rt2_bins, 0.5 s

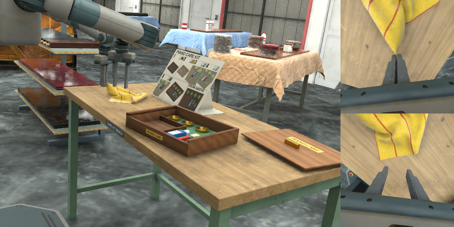R 548 14 99, 0 0 -100, 61 -79 0, 51. L 560 240 50, 0 -1 -100, -87 -49 0, 3. Base. Camera -317 -1676 526, 55 79 -28, 83 -55 9

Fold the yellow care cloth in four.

0 128 130 127 128 129 125 154 129 131 129 129 128 121 255 128 128 128
